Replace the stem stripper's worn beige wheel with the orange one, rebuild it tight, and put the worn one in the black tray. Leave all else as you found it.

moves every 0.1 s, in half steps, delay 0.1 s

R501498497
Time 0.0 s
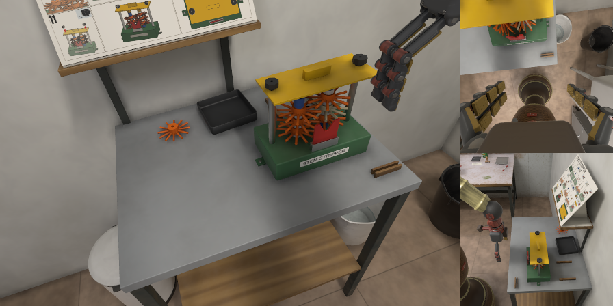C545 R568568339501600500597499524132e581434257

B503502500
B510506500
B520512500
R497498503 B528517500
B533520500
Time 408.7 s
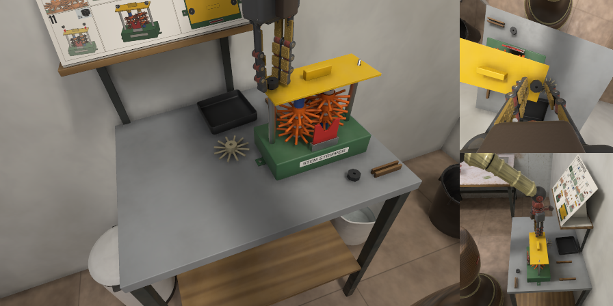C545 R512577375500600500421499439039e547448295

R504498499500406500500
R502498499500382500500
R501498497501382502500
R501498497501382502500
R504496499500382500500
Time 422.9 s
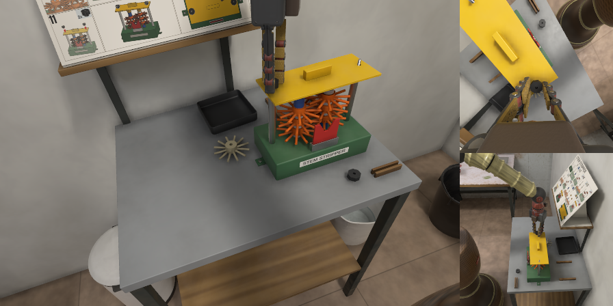C545 R512578374500600500474500403027e547448295

hold
hold
hold
R501496497
hold
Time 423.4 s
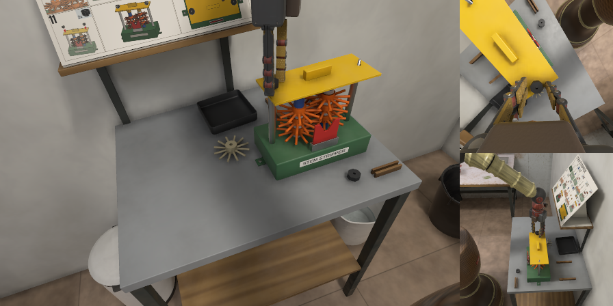C545 R512578375499600500472500404045e547448295

R501496497500500500500
hold
hold
R504472499500494500500
R506446498500482500500
R515424494500450500500
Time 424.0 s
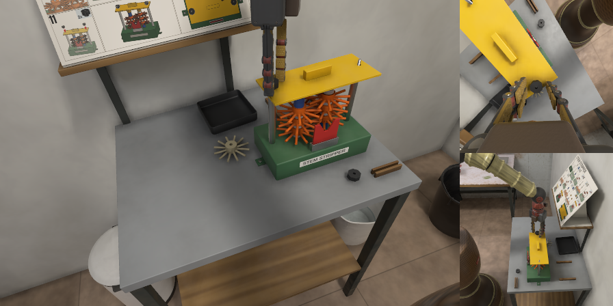C545 R512577374500600500473500404045e547448295

R527426486500420500500
R544442479500408500500
R560472473500408500500
R573508468499402498500
R579530466499392498500
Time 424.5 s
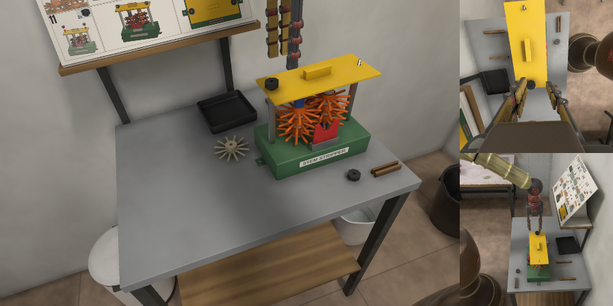C545 R521562371499600500536501407045e553440285

R578544464499386498500
R577550465499386498500
R573558466499386498500
R569564468499386498500e516508520
R564572472500386500500e512514527
